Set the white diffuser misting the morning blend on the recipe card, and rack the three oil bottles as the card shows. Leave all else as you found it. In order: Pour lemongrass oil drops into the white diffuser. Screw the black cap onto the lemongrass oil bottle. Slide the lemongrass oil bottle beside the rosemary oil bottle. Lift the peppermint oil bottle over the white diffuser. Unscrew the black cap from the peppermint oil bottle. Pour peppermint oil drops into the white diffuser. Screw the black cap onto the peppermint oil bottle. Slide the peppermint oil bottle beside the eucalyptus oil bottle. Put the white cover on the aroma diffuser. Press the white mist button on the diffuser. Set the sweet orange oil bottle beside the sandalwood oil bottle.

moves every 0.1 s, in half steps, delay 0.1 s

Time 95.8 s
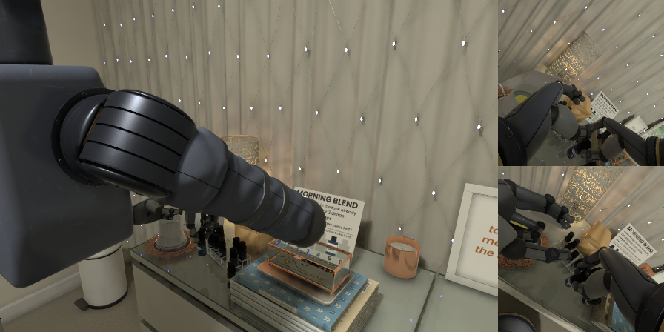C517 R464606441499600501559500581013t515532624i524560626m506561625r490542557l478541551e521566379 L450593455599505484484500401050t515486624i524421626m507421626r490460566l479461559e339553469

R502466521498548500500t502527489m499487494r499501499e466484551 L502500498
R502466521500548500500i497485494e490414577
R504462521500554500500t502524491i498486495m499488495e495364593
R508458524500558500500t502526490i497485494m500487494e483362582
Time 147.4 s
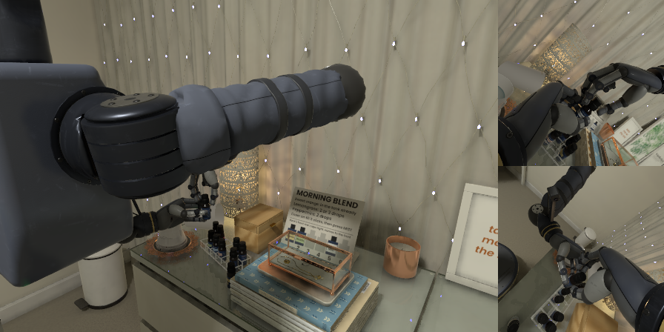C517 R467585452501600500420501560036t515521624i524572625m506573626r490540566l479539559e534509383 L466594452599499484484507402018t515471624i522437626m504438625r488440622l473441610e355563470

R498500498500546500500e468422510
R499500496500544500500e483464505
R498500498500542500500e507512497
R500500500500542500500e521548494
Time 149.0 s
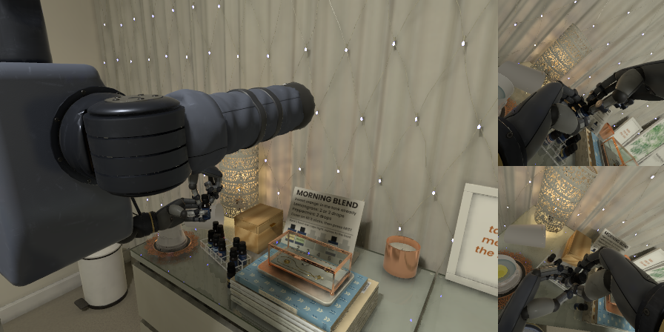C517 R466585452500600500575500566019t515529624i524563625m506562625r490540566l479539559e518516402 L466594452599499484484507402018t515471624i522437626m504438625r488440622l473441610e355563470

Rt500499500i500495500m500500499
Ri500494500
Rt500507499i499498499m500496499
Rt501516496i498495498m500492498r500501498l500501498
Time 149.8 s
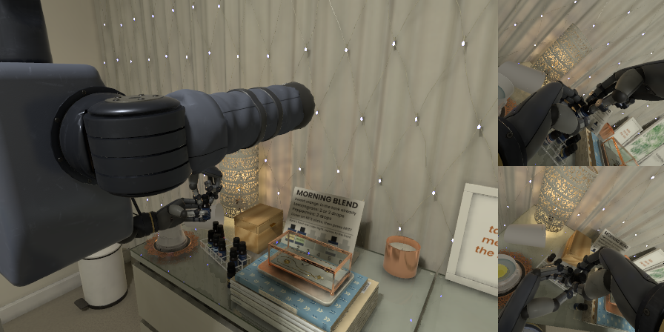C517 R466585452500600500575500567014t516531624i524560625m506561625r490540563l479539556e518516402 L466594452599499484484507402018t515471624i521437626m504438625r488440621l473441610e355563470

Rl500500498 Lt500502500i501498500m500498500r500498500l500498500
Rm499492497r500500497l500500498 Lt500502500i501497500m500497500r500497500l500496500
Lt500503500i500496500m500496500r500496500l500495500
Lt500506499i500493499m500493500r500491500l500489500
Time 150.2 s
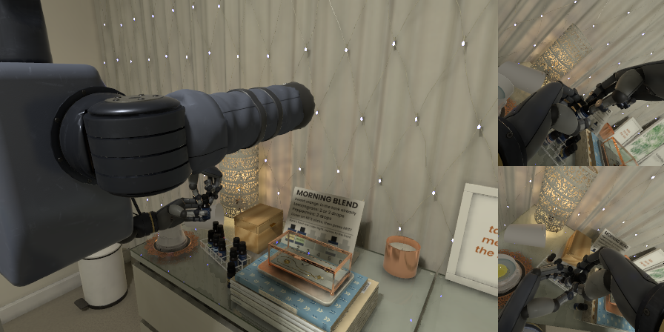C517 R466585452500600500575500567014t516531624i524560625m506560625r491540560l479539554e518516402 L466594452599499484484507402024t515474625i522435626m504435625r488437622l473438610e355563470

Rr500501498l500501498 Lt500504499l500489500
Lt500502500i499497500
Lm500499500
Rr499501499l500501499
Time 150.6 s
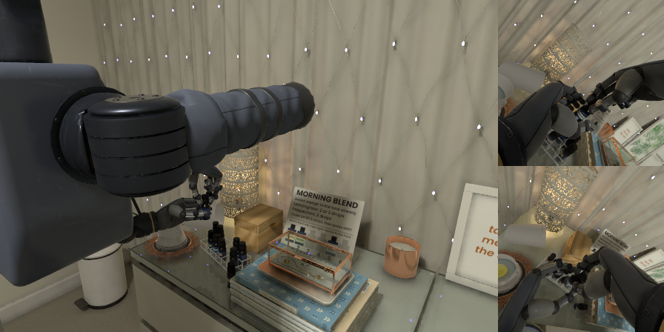C517 R466585452500600500574500567014t515531624i524560625m506560625r491541557l479540552e518516402 L466594452599499484484507402034t515478624i521429625m504429625r488429622l472427610e355563470

L498500500t500499500
L496500501t500498500i500502500r500501500
Rr500501499l500501500 L496500501t500494500i500507500m500505500r500505500l500504500
hold
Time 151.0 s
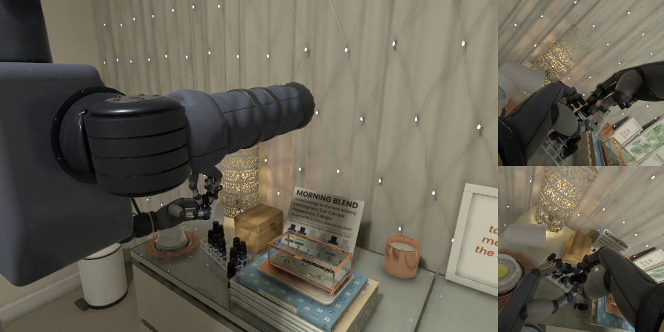C517 R466585452500600500575500567014t515531624i524560625m506560625r490542557l478541551e518516402 L465594453599499484484507402032t515477624i521430626m504429625r488429622l472427610e355563470

Lt500495500i500507500m500505500r500505500l500504500
Lt500495500i500507500m500505500r500505500l500505500
Lt500500499i500502499m500505500r500505500l500505500
Lm500505500r500505500l500506499
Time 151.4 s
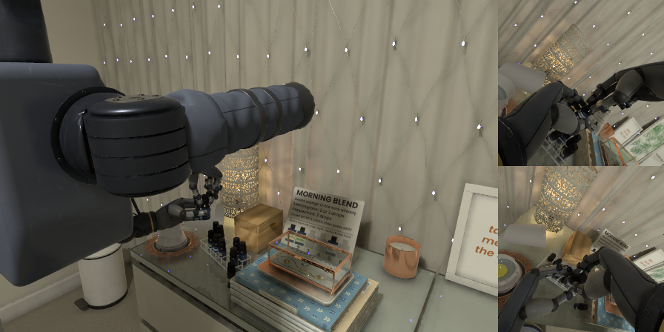C517 R466585452500600500575500567014t515531624i524560625m506560625r490542556l478542551e518516402 L465594453599499484484507402022t515473625i521436627m504436625r488436622l472433610e354563470

Lt500498499i500503499m500500499r500506500l500507499
Lt500487497i500509498m500501499r500506500l500507500
Lt501478495i499513497m500503499r500504499
Lt502472491i499516495m500506498r500504498
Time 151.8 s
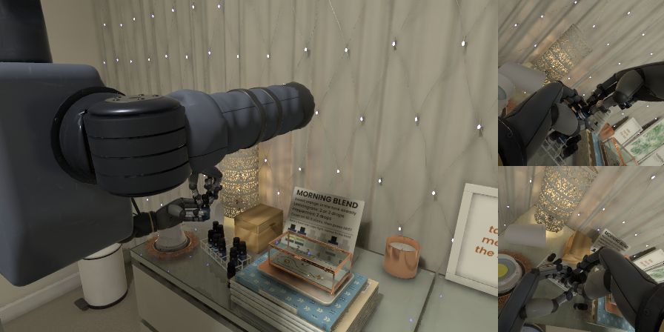C517 R466585452500600500575500567014t516531624i524560625m506560625r490542556l478542551e518516402 L465594453599499484484507402021t515473624i521438626m504438625r488441622l472441609e354563470

Lr500505498
Lt502474491r500505498
hold
hold
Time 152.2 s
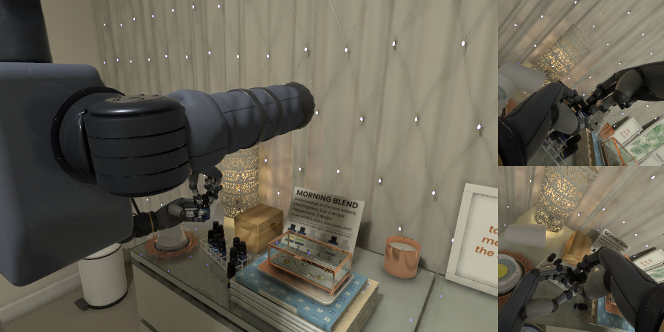C517 R466585452500600500575500567014t516531624i524560625m506560625r490542556l478542551e518516402 L465594453599499484484507402019t516472624i521438626m504438625r487441622l472442609e354563470

R500500500500458500500t500514496m500491496r500501500
R500500500500414500500e558478448
R502498498500396502500
R503498496500396502500t501516495i498492497m500490495e559478431
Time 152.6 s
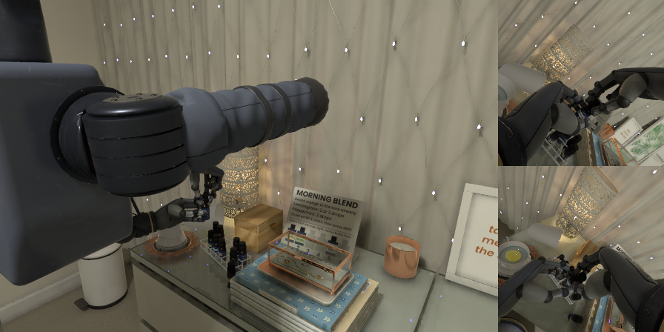C517 R466585453500600499542501591014t516531624i524560625m506560625r490543556l478542551e524514397 L465594453599499484484507402019t516472624i521438626m504439625r487441622l472442609e354563470

R500500498500398500500t501518494i498491497m500489495
R498498500500402500500t501519494e531466453
R498498500502420502500e511454474 L498498502
R500498500502440502500
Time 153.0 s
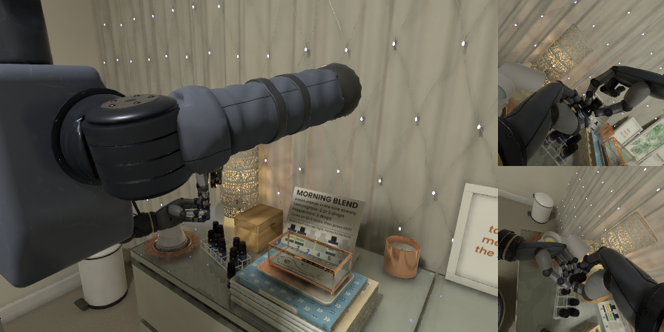C517 R466585452501600499470502595014t516531624i524560625m507560625r490543556l478542551e533508385 L465594453599499484484507402019t516472625i521438626m504439625r487441622l472442609e354563470

R500500500500450502500 Lt501474491
R502500500500452502500
R502500500502452500500
R500500502502448500500e518556493
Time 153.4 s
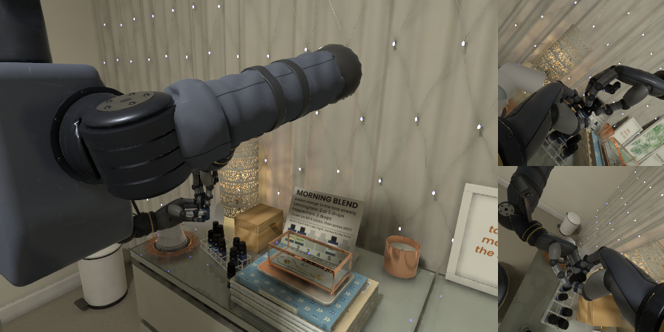C517 R466585452501600499436501577014t516531624i524560625m507560625r490543556l478542551e532501384 L465594453599499484484507402019t515472625i521438626m504439625r487441622l472442609e354563470

R500500500500446500500
R502500498500446500500
R500498498500436500500
R498500500500418500500
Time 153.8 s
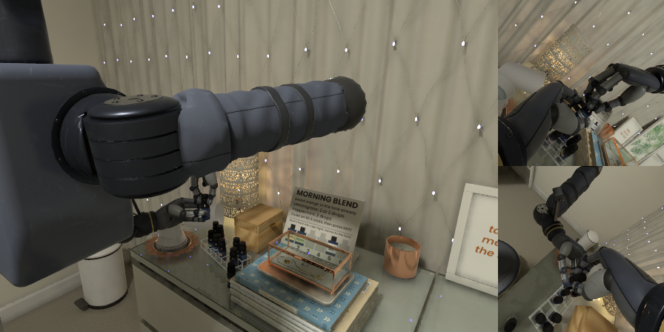C517 R466585452501600500411501545014t516531624i524560625m507560625r490543556l478542551e535514383 L465594453599499484484507402019t515472625i521438626m504439625r487441622l472442609e354563470

R498500500500406500500e465546547
R500500500500400500500
R500500502500396500500e437516566
R500500500500394500500
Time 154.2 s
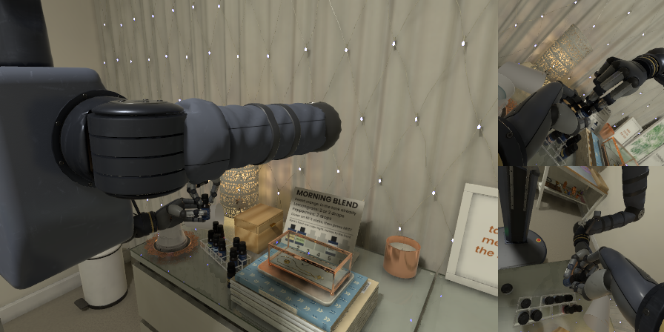C517 R466585452500600500403500476014t516531624i524560625m507560625r490543556l478542551e528524392 L465594453599499484484507402019t515472625i521438626m504439625r487441622l472442609e354563470

R500500498500396498500e423500565
R500500500500396498500
R500500500500416498500
R500500500500456498500
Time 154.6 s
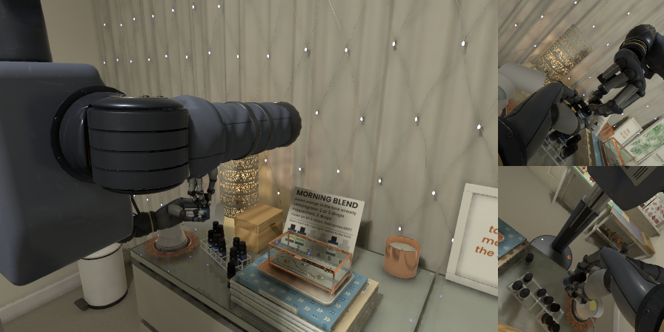C517 R466585452498600500447499415014t515531624i524559625m507560625r490543556l478542551e513525406 L465594453599499484484507402019t515472625i521438626m504439625r487441622l472442609e354563470

hold
hold
Lt500475492r501505498
Rm499488494
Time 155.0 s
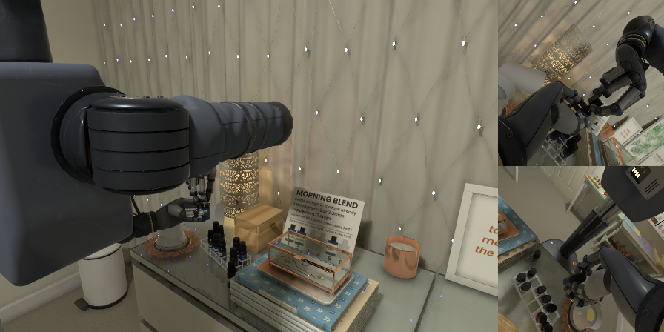C517 R466585452499600500457500410014t515531624i524559625m507560625r490543556l478542551e509525408 L465594453599499484484507402019t515472625i521438626m504439625r487441622l472442609e354563470

hold
R500496500e500492502
R500492498e500486502
R500488500e500488500
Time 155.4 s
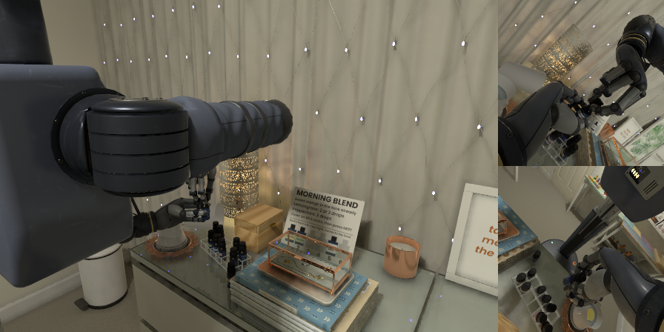C517 R466584452500600500457500410013t515531624i524559625m506560625r490543556l478542551e509525408 L465594453599499484484507402019t515472625i521438626m504439625r487441622l472442609e354563470

R500488500e500496502
R500490498e502500500
R500488500e502494498
R500492500
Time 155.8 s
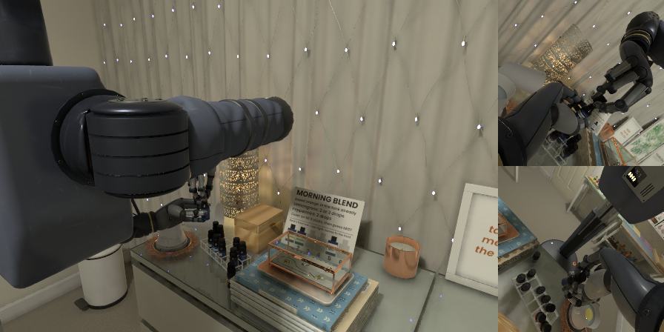C517 R466582452499600501457500410013t515531624i524559625m506560625r490543556l478542551e509523408 L465594453599499484484507402019t515472625i521438626m504439625r487441622l472442609e354563470

hold
hold
hold
R500490500 L490500508509500504500
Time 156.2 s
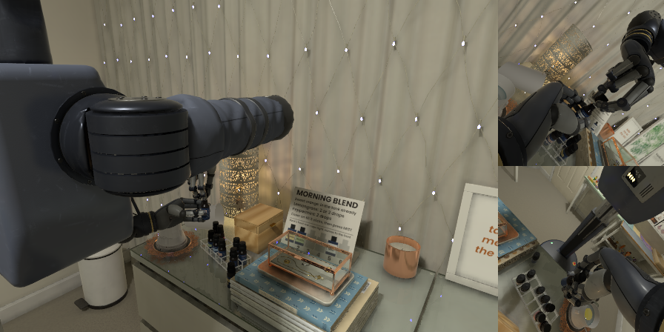C517 R466581452499600501457500410013t515531624i524559625m506560625r490543556l478542551e509522408 L465594453599499484484507402019t515472625i521438626m504439625r487441622l472442609e354563470

R500484500 L478498518525500511500
R500488500 L457496535543500522500
L438494548560500529500e439438509
R500498500 L423496557573500536500e426426503
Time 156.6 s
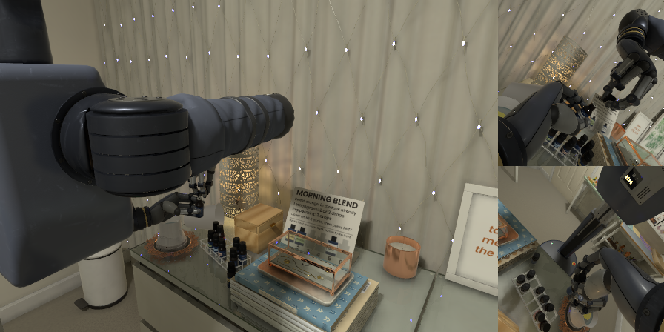C517 R466579452499600501457500410013t515531624i524559625m506560625r490543556l478542551e509521408 L458594458598515486482528406019t515472625i521438626m504439625r487441622l472442609e349558471

L416498562578498539500e422428492
L416506562580498539500e424436482
Ri499492498 L418518558582500539500e437452476
L419532552578500539500e453462479
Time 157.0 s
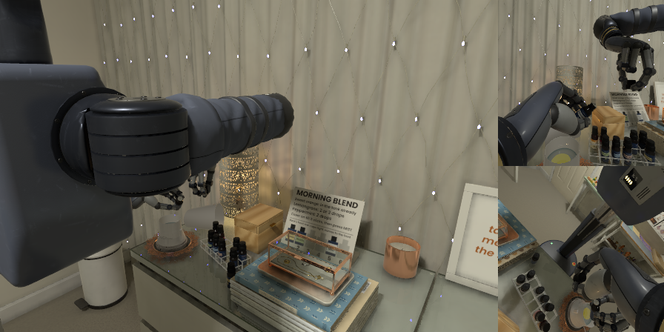C517 R466579452499600501457500410013t515531624i524559625m506560625r490543556l478542551e509521408 L440596473589546505467570437019t515472625i521438626m504439625r487441622l472442609e332543469

L427540546573500536500
L457528525564500530500
L489510504556500526500
L506498491560500529500
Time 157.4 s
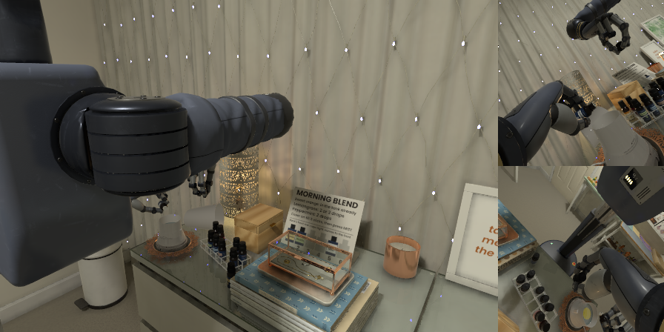C517 R466579452499600500457500410013t515531624i525559626m506560625r490543556l478542551e509521408 L427603481575557533448582478019t515472625i521438626m504439625r487441622l472442609e325537465

L506494487567500534500
L506490487567500534500
L506488487560500529500
L504492491536500517500
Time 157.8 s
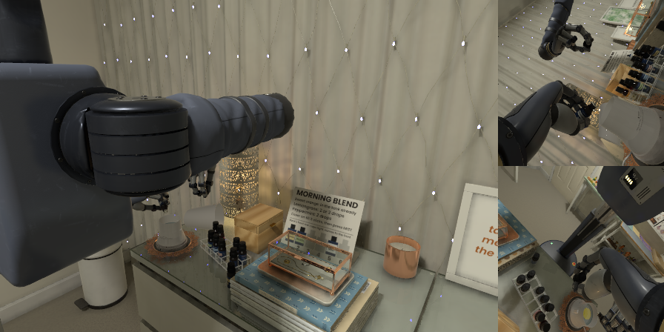C517 R466579452499600501457500410013t515531624i525559626m506560625r490543556l478542551e509521408 L427601480563552557431571512019t515472625i521438626m504439625r487441622l472442609e323537464

L503496496513500504500
hold
L500500500t499475491i499515495r501506498
hold
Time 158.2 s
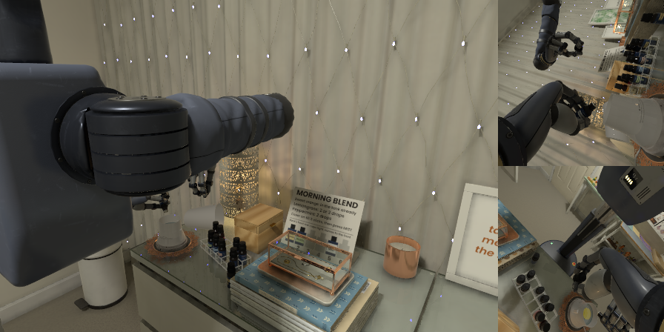C517 R466579452499600500457500410013t515531624i525559626m506560625r490543556l478542551e509521408 L428600479560547565426563523019t515472625i521438626m504439625r487441622l472442609e323537464

hold
hold
hold
hold
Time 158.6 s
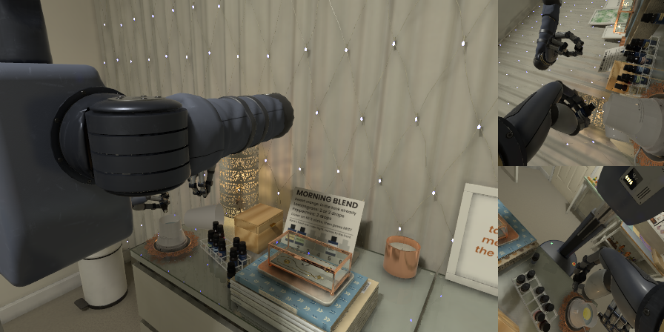C517 R466579452499600501457500410013t515531624i525559626m506560625r490543556l478542551e509521408 L428600479560547565426563523019t515472625i521438626m504439625r488441622l472442609e323537464

hold
hold
hold
hold
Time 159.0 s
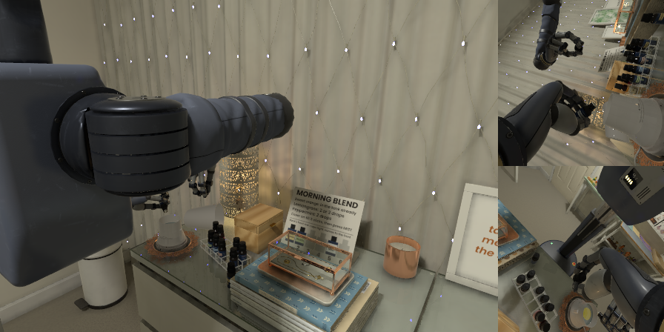C517 R466579452499600501457500410013t515531624i525559626m506560625r490543556l478542551e509521408 L428600479560547565426563523019t515472625i521438626m504439625r488441622l472442609e323537464

hold
hold
hold
hold
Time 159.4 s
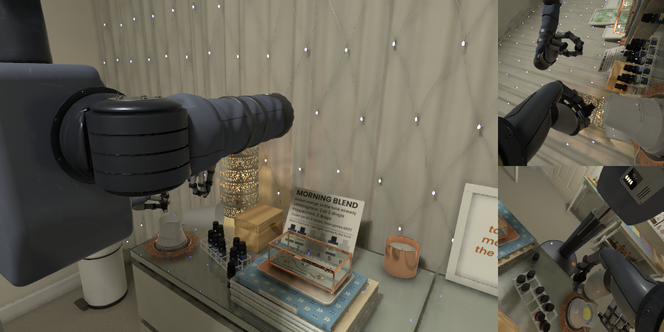C517 R466579452499600501457500410013t515531624i525559626m506560625r490543556l478542551e509521408 L428600479560547565426563523019t515472625i521438626m504439625r488441622l472442609e323537464

hold
hold
hold
hold
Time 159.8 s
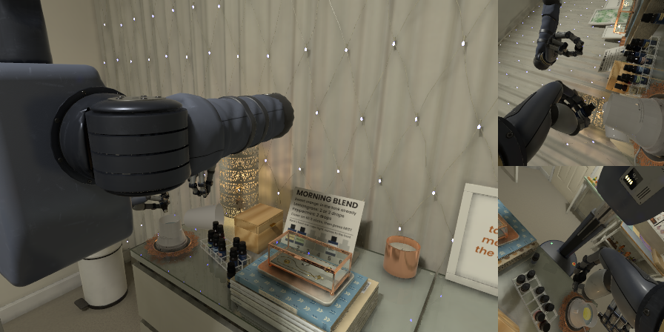C517 R466579452499600501457500410013t515531624i525559626m506560625r490543556l478542551e509521408 L428600479560547565426563523019t515472625i521438626m504439625r488441622l472442609e323537464

Rt502519494i498492497
hold
hold
hold
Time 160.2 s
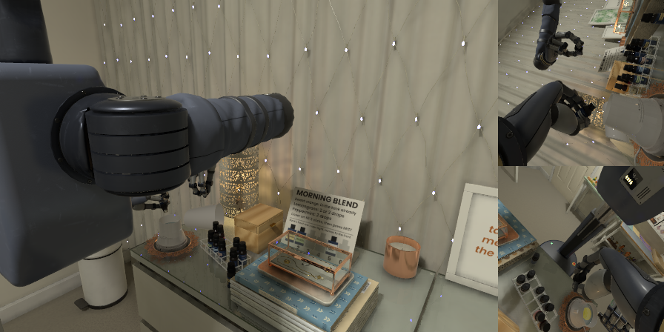C517 R466579452499600501457500410013t516531624i524559625m506559625r490543556l478542551e509521408 L428600479560547565426563523019t515472625i521438626m504439625r488441622l472442609e323537464

hold
hold
hold
hold
